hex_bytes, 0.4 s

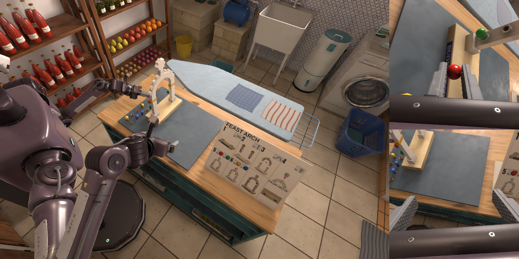R -86 596 380, 22 71 67, 95 0 -32, 110. L -240 861 878, 77 56 30, 64 -67 -39, 20. Base. Camera 968, 5 81 58, 100 -6 0

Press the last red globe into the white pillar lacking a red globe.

8037FE8028008008000009D98CE94C5537D1598FF8800800800
